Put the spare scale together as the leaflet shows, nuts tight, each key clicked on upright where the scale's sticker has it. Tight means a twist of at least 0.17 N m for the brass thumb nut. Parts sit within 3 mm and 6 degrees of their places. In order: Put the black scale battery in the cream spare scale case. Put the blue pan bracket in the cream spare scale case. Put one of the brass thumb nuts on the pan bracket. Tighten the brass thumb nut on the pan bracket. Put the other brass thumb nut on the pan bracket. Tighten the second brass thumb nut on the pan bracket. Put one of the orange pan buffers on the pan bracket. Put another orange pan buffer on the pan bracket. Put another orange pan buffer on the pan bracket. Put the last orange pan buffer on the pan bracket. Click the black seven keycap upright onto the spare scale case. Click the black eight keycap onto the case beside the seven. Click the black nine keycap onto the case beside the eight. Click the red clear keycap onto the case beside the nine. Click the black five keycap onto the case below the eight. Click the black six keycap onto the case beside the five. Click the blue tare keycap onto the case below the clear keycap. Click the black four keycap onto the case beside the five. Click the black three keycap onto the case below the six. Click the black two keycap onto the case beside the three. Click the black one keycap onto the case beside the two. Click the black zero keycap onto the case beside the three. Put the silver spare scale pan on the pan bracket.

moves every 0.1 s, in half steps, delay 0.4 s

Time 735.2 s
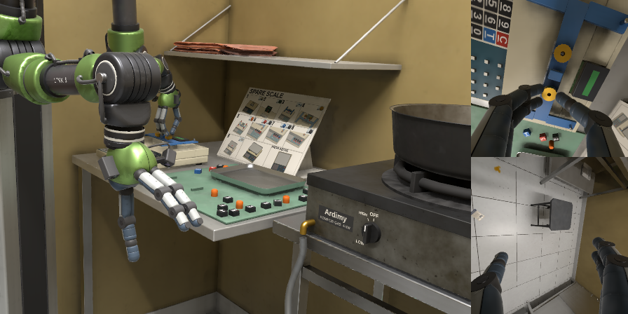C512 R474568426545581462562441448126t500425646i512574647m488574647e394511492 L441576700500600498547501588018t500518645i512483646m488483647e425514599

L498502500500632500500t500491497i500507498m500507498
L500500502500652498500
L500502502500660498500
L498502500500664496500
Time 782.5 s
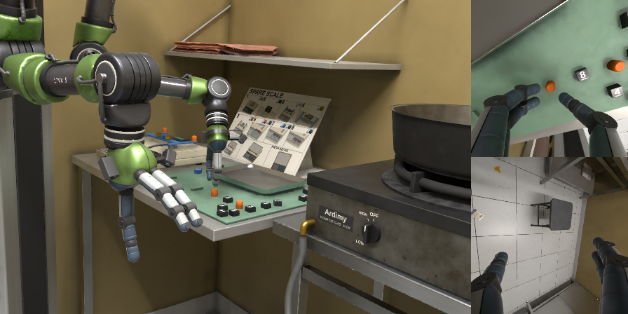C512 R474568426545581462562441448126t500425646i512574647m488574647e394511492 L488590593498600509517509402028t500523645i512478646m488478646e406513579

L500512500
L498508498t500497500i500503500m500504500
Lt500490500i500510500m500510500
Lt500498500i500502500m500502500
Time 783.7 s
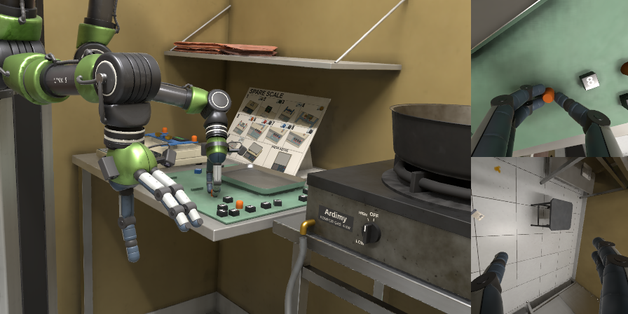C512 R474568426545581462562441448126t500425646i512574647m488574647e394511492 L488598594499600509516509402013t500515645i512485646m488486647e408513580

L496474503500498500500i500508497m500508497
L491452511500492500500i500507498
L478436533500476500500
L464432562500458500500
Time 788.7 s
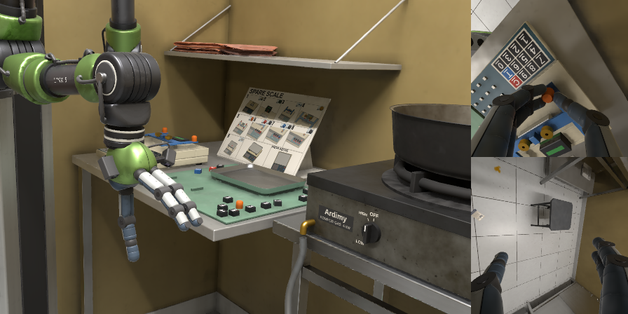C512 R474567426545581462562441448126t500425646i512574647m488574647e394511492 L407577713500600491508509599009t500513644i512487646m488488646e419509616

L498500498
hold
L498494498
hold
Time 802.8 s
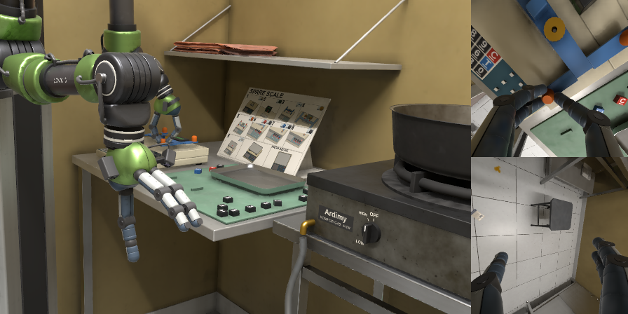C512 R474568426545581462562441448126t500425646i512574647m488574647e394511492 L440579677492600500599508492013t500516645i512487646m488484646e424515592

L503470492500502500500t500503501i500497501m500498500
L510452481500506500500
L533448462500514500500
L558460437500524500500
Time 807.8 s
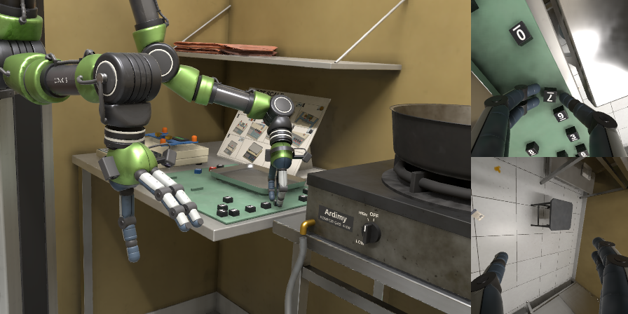C512 R474568426545581462562441448126t500425646i512574647m488574647e394511492 L532598580499600500513500401029t500524646i512478647m488477646e449511588

Lt500499500i500501500m500502500
Lt500496498i500503498m500502499
Lt500493497i500506497m500504498
L498496502t500491496i500507497m500506497
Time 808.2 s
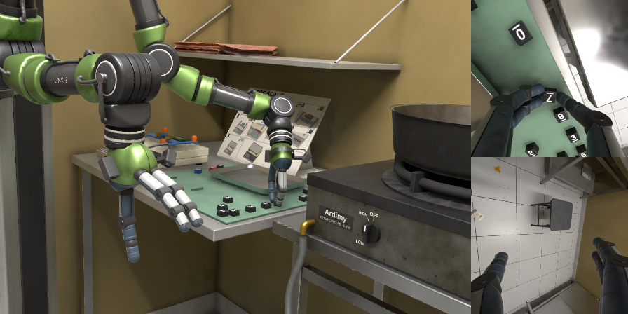C512 R474568426545581462562441448126t500425646i512574647m488574647e394511493 L531598580499600500513500401018t500518646i512484647m488483647e449511588

L496476503500502500500m500506498
L489454509502506500500i500507498
L473444525504518500500
L448448546508532499500
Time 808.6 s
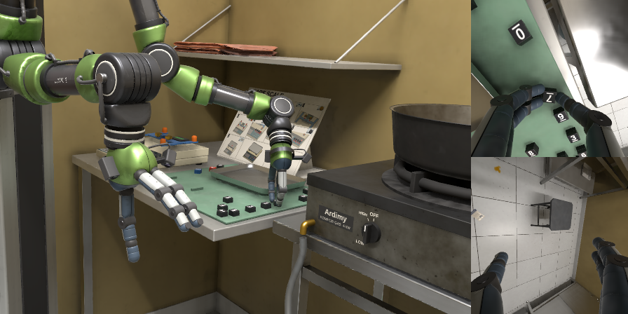C512 R474568426545581462562441448126t500425646i512574647m488574647e394511492 L531598580499600500513500401016t500517645i512484646m488484646e449511588

L418464574512552500500
L389482595516568498500
L370494609519580496500
L359500613519586496500
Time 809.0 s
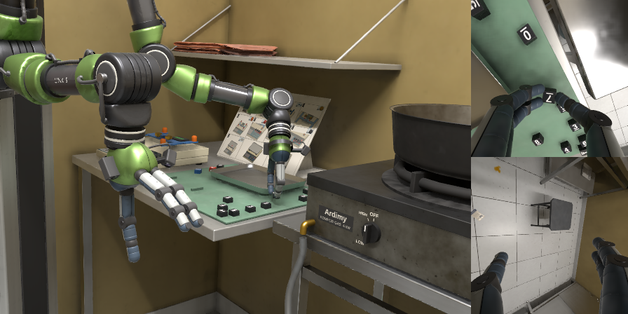C512 R474568426545581462562441448126t500425646i512574647m488574647e394511493 L529591583500600501506501400016t500516645i512484647m488483646e444512588

L352502617519590494500
L352504619519592492500
L350504620515592492500
L352502623513592494500
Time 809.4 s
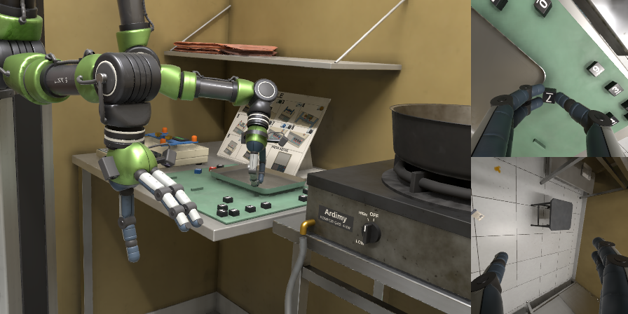C512 R474568426545581462562441448126t500425646i512574647m488574647e394511493 L511589598505599510468511406016t500516645i512484647m488483646e432514587

L352492623508592499500
L356482623503592504500
L356474623501592510500
L356470623500592516500
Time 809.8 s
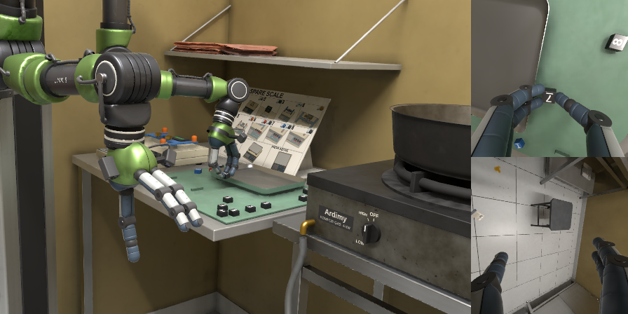C512 R474568426545581462562441448126t500425646i512574647m488574647e394511492 L489589617516598513429520433016t500516645i512484647m488483646e418514582

L358468623500592518500
L360468624501592520500
L357468625503592521500
L355470627505592521500
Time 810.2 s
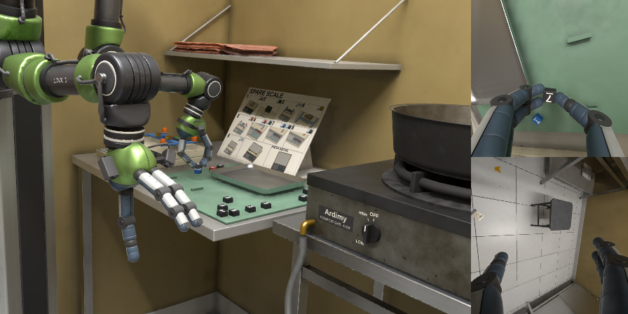C512 R474568426545581462562441448126t500425646i512574647m488574647e394511492 L468586636519598505406520474015t500516645i512484647m488483646e415514576

L355474627508590519500
L362480624510590517500
L372488617510584515500
L388496609510576513500
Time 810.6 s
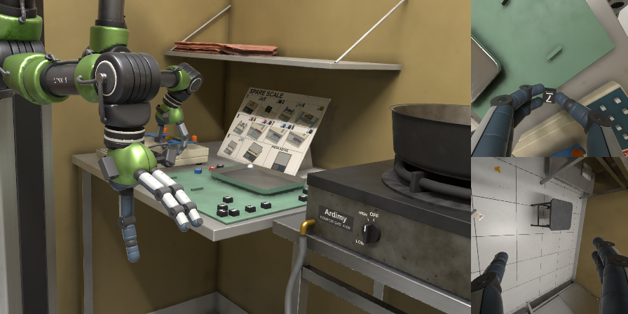C512 R474568426545581462562441448126t500425646i512574647m488574647e394511492 L446582654512599497403512521015t500516645i512484647m488483646e419514576

L411506586509558511500
L434516560509542507500
L459520535507526505500t500494498i500508497m500507497
L477520519
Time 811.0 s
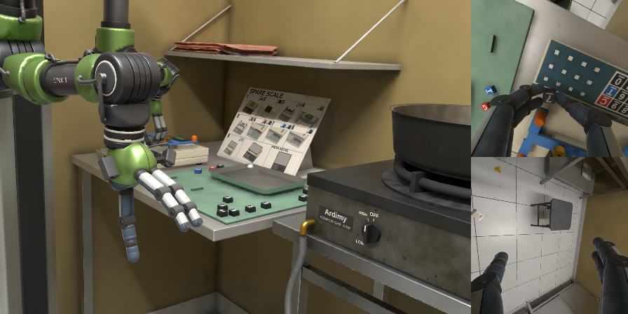C512 R474568426545581462562441448126t500425646i512574647m488574647e394511492 L428579670505600497419506558015t500516645i512484647m488483646e422514578

L489516511
L495514505
L500510502
L500508500
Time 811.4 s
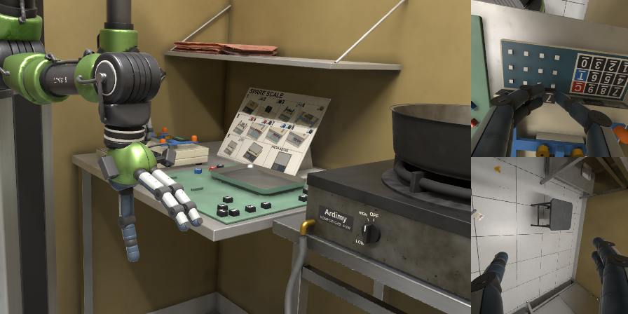C512 R474568426545581462562441448126t500425646i512574647m488574647e394511492 L418582680500600500434500575015t500517645i512484646m488484646e424515582

hold
hold
hold
hold
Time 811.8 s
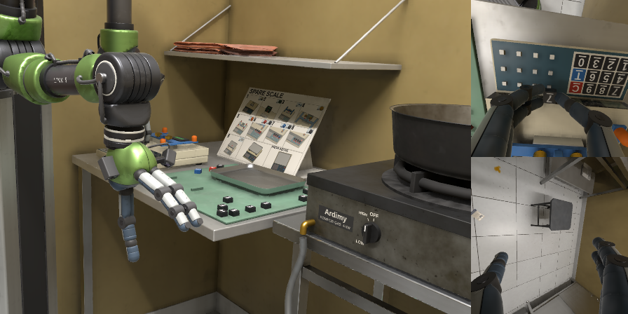C512 R474568426545581462562441448126t500425646i512574647m488574647e394511492 L418584681500600501435499576015t500517645i512485646m488484646e424515582

hold
hold
L500500498
hold
hold
L500498498
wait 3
L500500500
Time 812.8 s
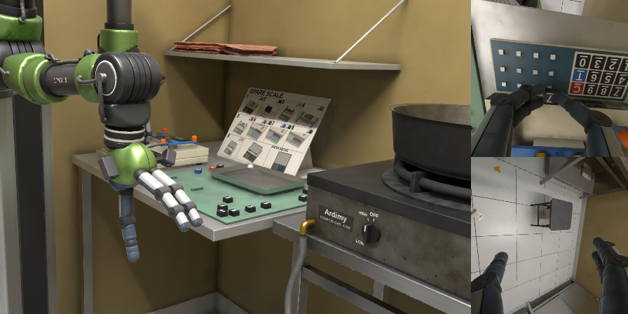C512 R474568426545581462562441448126t500425646i512574647m488574647e394511492 L418584680500600501435499576015t500517645i512485646m488484646e424515582

L498504500498502500500
L498510500
L496514500
L498516500
L498516502
L500516500
L500518500
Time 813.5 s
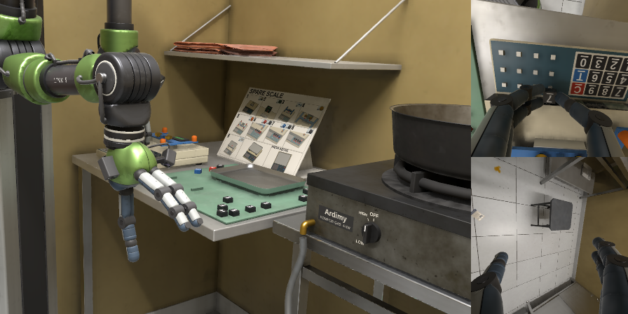C512 R474568426545581462562441448126t500425646i512574647m488574647e394511492 L418586680500600500435500576015t500517645i512485646m488484646e424515583

L500516500
L500516500
L500512500
hold
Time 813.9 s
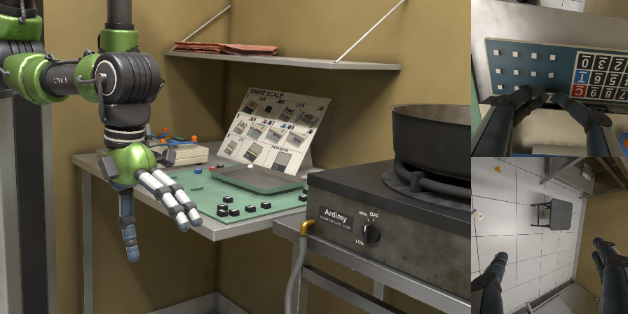C512 R474568426545581462562441448126t500425646i512574647m488574647e394511492 L418588681500600500435500576015t500517645i512485646m488484646e424515583

hold
hold
hold
Lt500495499i500505499m500503499
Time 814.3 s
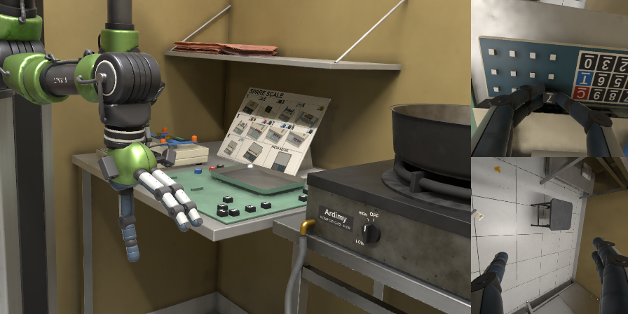C512 R474568426545581462562441448126t500425646i512574647m488574647e394511492 L418590681500600500435500576015t500517645i512485646m488484646e424515584

Lt500499500i500501500m500501500
Lt500501500i500499500m500499500
Lt500502500i500498500m500498500
Li500498500m500498500
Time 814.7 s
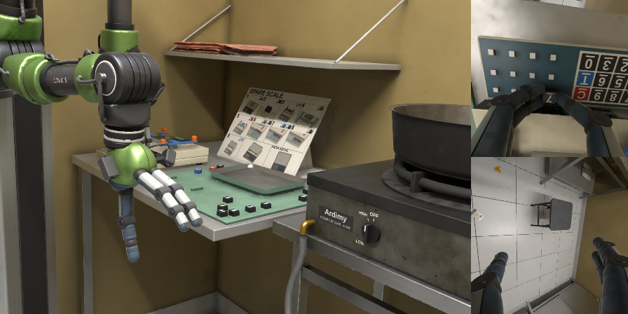C512 R474568426545581462562441448126t500425646i512574647m488574647e394511492 L418590681500600500435500576016t500517645i512485646m488484646e424515584

hold
Li500498500
Lt500501500i500498500m500499500
L498498498t500502500
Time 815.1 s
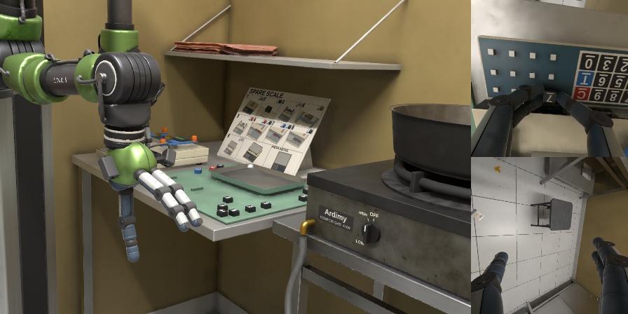C512 R474568426545581462562441448126t500425646i512574647m488574647e394511492 L418590681500600500435500576019t500519645i512483647m488482646e424515584

L499492496m500499500
L499486496i500499500
L498480498
L498478500t500495500i500505500m500504500
L500484500t500490500m500506500
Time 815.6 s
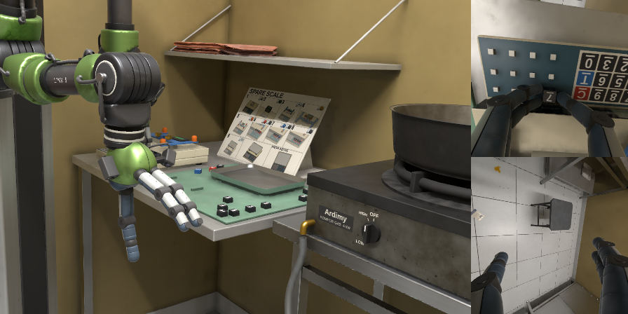C512 R474568426545581462562441448126t500425646i512574647m488574647e394511492 L418590681500600500435500576023t500521645i512480647m488481646e424515584

Lt500495500i500505500m500504500
L500498498t500495500i500505500m500504500
L500502498i500505500m500504500
L498504498
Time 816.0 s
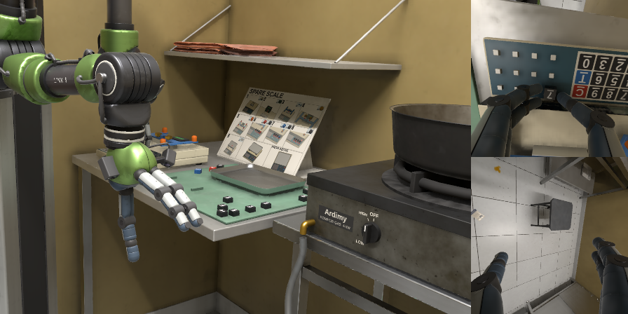C512 R474568426545581462562441448126t500425646i512574647m488574647e394511492 L418587680500600500435500576017t500517645i512483647m488483646e424515583

L498506500t500497499i500503499m500501500
L498504500t500499500i500501500
Lt500498499i500502499m500501500
Lt500496499i500504499m500503499
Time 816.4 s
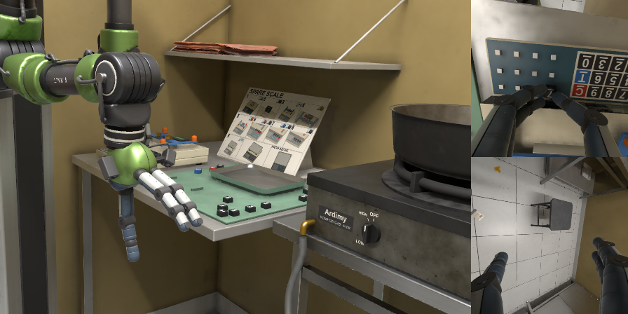C512 R474568426545581462562441448126t500425646i512574647m488574647e394511492 L418587680500600500435500576008t500513645i512488647m488487646e424515583

Lt500501500i500500501m500501500
Lt500501501i500500501
Lm500501501
Li500500499
hold
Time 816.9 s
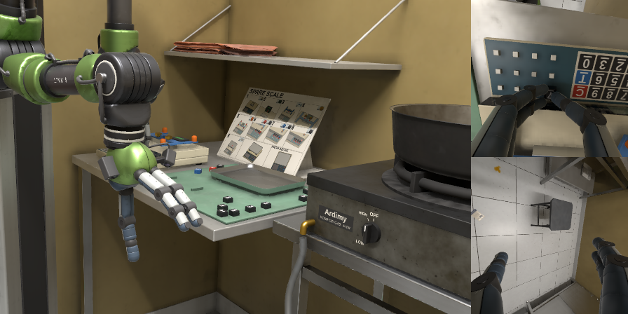C512 R474568426545581462562441448126t500425646i512574647m488574647e394511492 L418588680500600500435500576005t500511645i512490646m488489646e424515583

L500502500
L500504500
L500506500m500500499
L500508500
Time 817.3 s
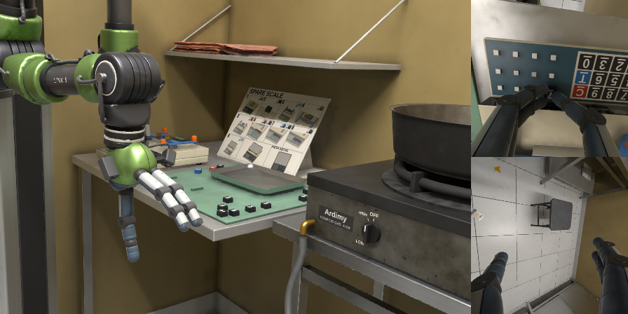C512 R474568426545581462562441448126t500425646i512574647m488574647e394511492 L418588680500600500435500576005t500512646i512490647m488489647e424515583

L500510500
L500512500
L500512500i500500501
L500512500
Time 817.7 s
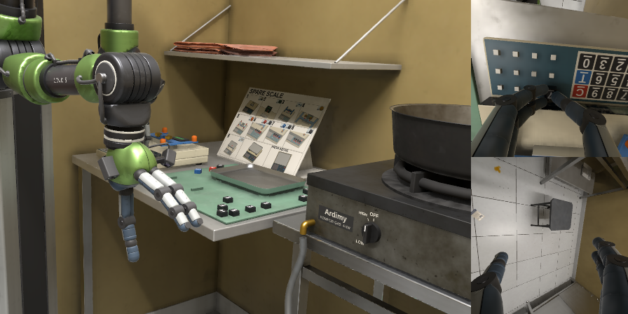C512 R474568426545581462562441448126t500425646i512574647m488574647e394511492 L418588680500600500435500576005t500512646i512490646m488489647e424515583

Lt500501500
hold
hold
hold
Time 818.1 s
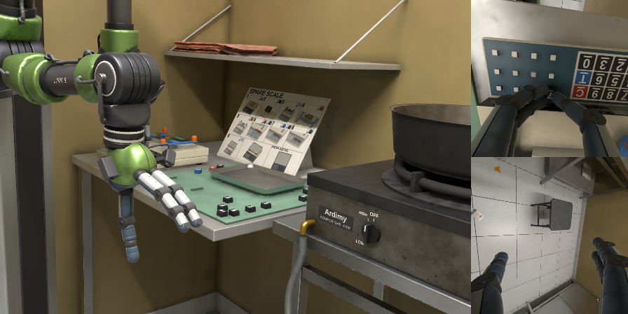C512 R474568425545581462562441448126t500425646i512574647m488574647e394511492 L418588680500600500435500576005t500511645i512489646m488489646e424515584

L500502502t500506501i500495501m500496501
L502494502t500508501i500494500m500495501
L502476500500496498500t500516501i500485500m500486501
L507456493500492498500t500513500m500489500
L522450472498474498500t500506500i500493500m500493500
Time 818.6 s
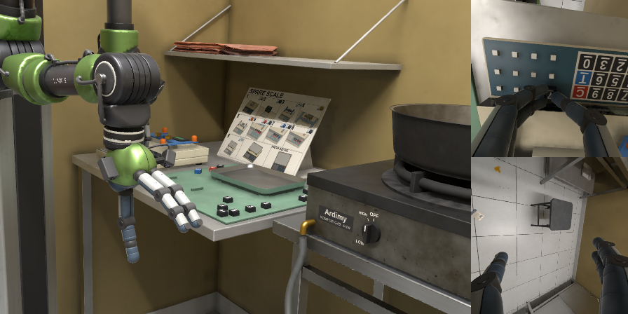C512 R474568425545581462562441448126t500425646i512574647m488574647e394511492 L418589680500600500435500576005t500511645i512489647m488489646e424515584

L539458448497456496500t500499500i500499500m500498500
L563476419495430493500
L578492395493408489500
L588506378494394487500
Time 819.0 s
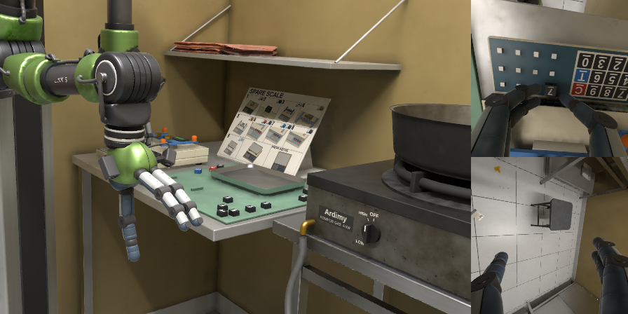C512 R474567426545581462562441448126t500425646i512574647m488574647e394511492 L419584680501600500432501574033t500526646i512476647m488477647e424515582

L593514369494386485500
L594520365496384483500
L593522367498382484500
L596524365500382482500
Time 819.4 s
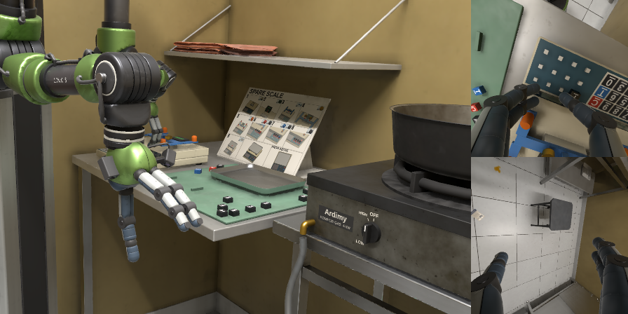C512 R474568426545581462562441448126t500425646i512574647m488574647e394511492 L428581668505600499411505546030t500524646i512477646m488477647e423514578

L600524363502382484500
L599520365502382486500
L597518367501382490500
L599512369497384494500
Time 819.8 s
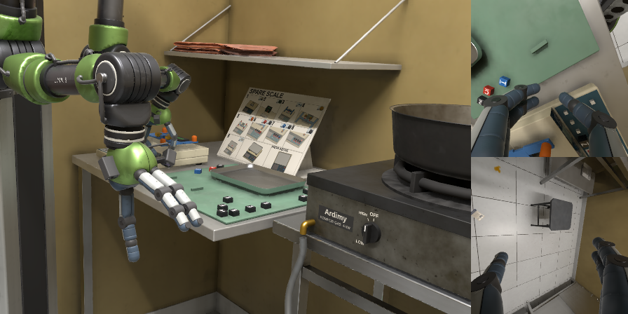C512 R474568426545581462562441448126t500425646i512574647m488574647e394511492 L444584648513599504402514487029t500523646i512477646m488477647e418514572

L603506370494384497500
L605498372490384499500
L601492372486384500500
L605488368482382498500
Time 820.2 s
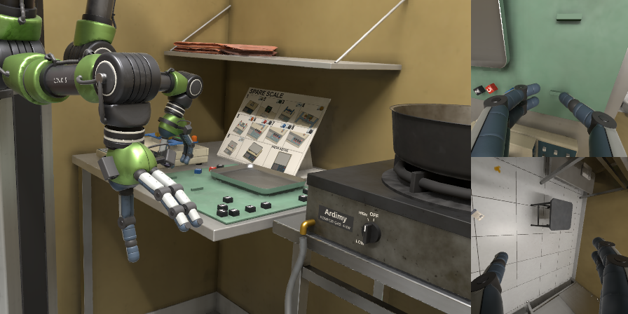C512 R474568426545581462562441448126t500425646i512574647m488574647e394511492 L459587629513598517429522433029t500523646i512477646m488477647e410512568

L609488367482382496500m500501500
L607492366483386494500
L598498373485394494500
L580506395487412492500
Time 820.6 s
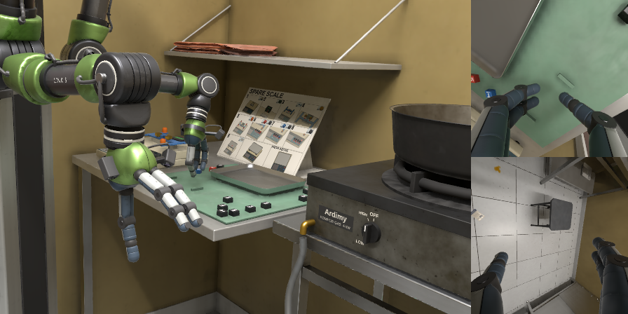C512 R474568426545581462562441448126t500425646i512574647m488574647e394511492 L475587610502598520481520404029t500523646i512477646m488477647e404512573

L560512421489432493500
L541514447493452493500
L526516467495470495500
L514514482497482496500
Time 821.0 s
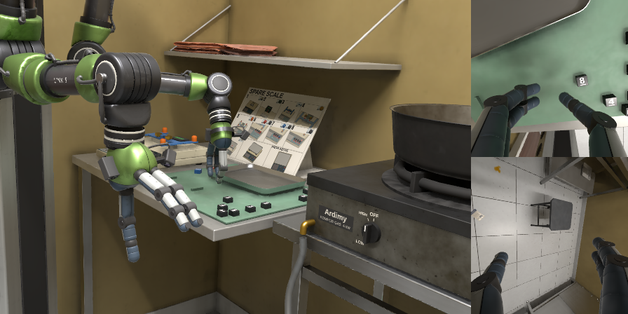C512 R474568426545581462562441448126t500425646i512574647m488574647e394511492 L492587589493599511543513411029t500523646i512477646m488478647e405513582

L507514493
hold
L500508500
hold
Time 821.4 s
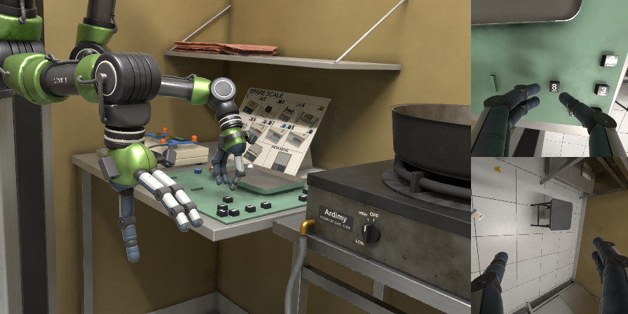C512 R474568426545581462562441448126t500425646i512574647m488574647e394511492 L498589582493600507561510421029t500523646i512477646m488478647e406513584

L498502500
hold
hold
hold
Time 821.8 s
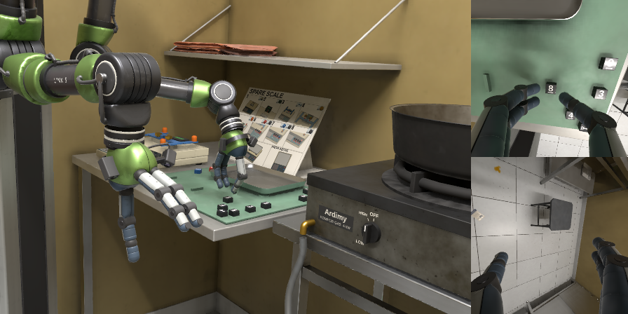C512 R474568426545581462562441448126t500425646i512574647m488574647e394511492 L498591582494600506563509423029t500523646i512477646m488478647e407513584

L496514498
L494528497
L494536497
L496532500
L498524500
L498516500
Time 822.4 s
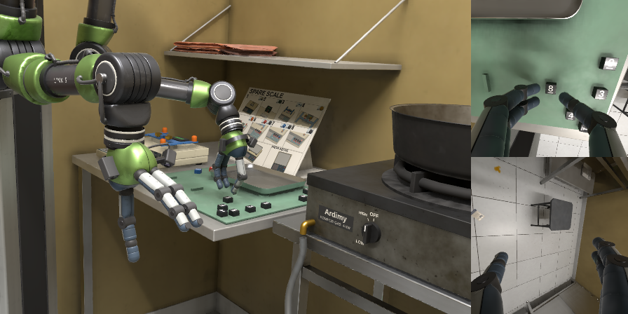C512 R474568426545581462562441448126t500425646i512574647m488574647e394511492 L498592581494600506563509423029t500523646i512477646m488478647e407513584

L498512500
L500508500t500495500i500504500m500505500
Lt500494500i500505500m500506500
Lt500494500i500505500
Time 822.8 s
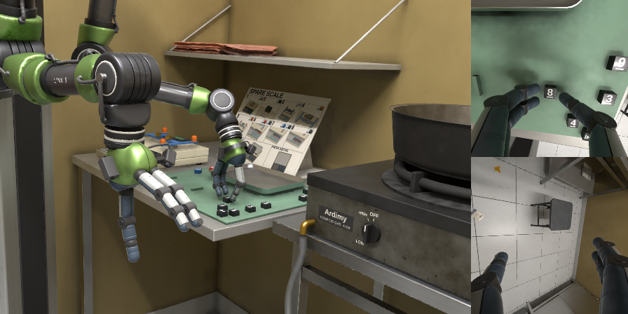C512 R474568426545581462562441448126t500425646i512574647m488574647e394511492 L498596581494600506563509423029t500523646i512477646m488478647e407513584

Lt500494500i500505500m500506500
Li500505500
Lt500498499i500501499m500502499
Lt500495498i500503499m500504498
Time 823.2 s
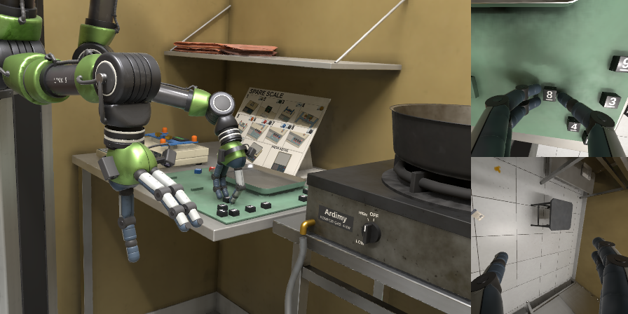C512 R474568426545581462562441448126t500425646i512574647m488574647e394511492 L498598581494600506563508423022t500520646i512480647m488481647e408513584

Lt500492496i500505498m500506497
L498496502t500491496i500506498m500507497
L498474504i500506498
L493450511i500507498m500508498
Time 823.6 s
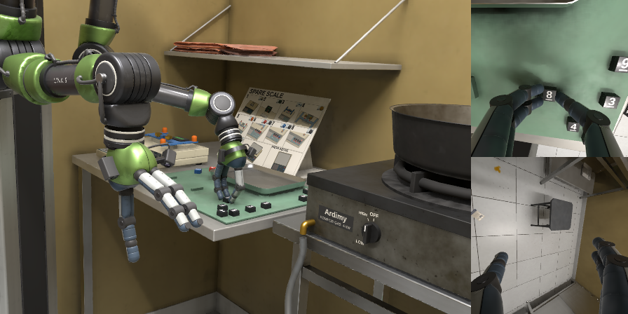C512 R474568426545581462562441448126t500425646i512574647m488574647e394511492 L498598581494600506563508423017t500517646i512483647m488484647e408513584

L475438535502500500500
L451440566502500502500
L425448601503498504500
L403456627505498505500
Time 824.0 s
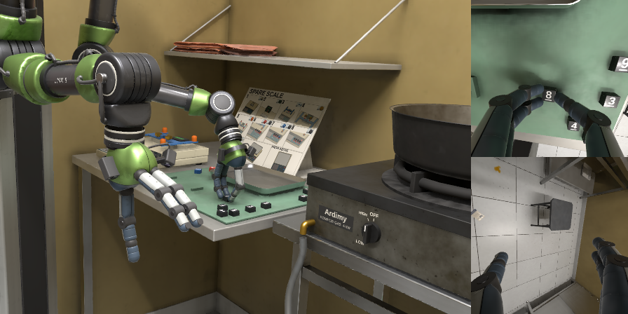C512 R474568426545581462562441448126t500425646i512574647m488574647e394511492 L498595582494600506563508422015t500515645i512483646m488484647e407513584

L389464643505498507500
L382472651505498507500
L378480652507498507500
L374484650
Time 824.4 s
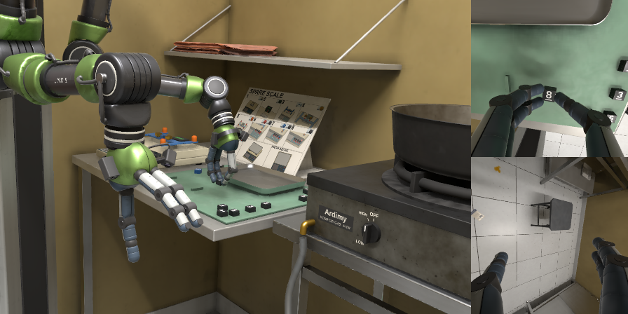C512 R474568426545581462562441448126t500425646i512574647m488574647e394511492 L491587592494600507563510423015t500516645i512483646m488484647e402512580

L370486651507498507500
L368484653507498507500
L368486657509498507500
L367488659509500507500
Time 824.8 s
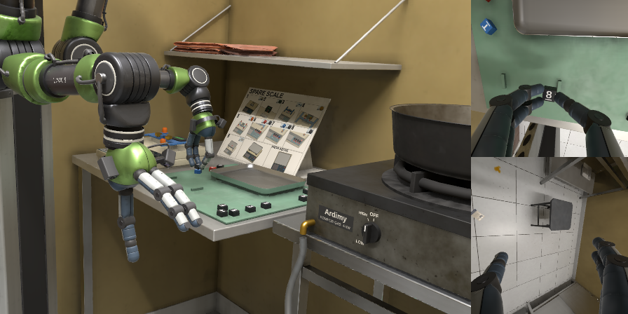C512 R474568426545581462562441448126t500425646i512574647m488574647e394511492 L470583617491599510564513424015t500516645i512483646m488484647e404510565

L367490659509500507500
L370490655507500507500
L379494648507498507500
L390500637
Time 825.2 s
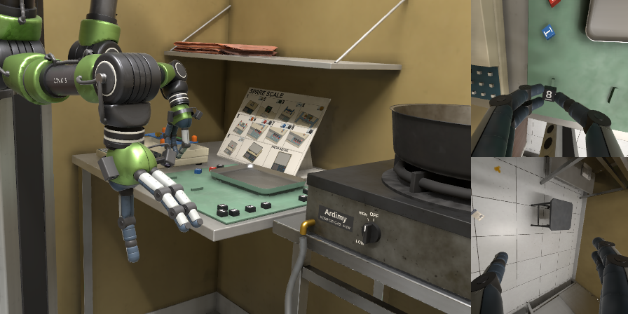C512 R474568426545581462562441448126t500425646i512574647m488574647e394511492 L451580641489599513564517425015t500515645i512483646m488485647e417512566

L409508614
L429514586500500502500
L453520555496500500500
L472520531494500497500
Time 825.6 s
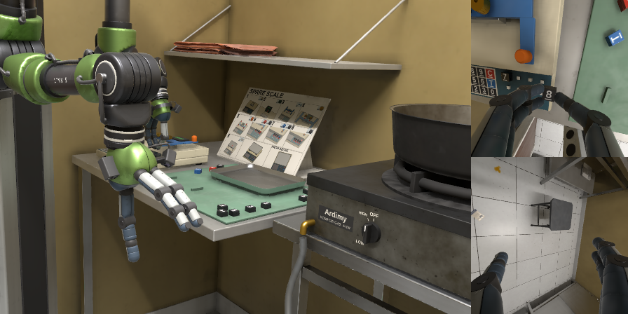C512 R474568426545581462562441448126t500425646i512574647m488574647e394511492 L432580664487598516564521426014t500515645i512483646m488485647e424515582

L486518514493500495500t500496499i500505498m500504498
L493512505495500495500i500506498
L498508500t500499501i500506498
L500506498496500498500
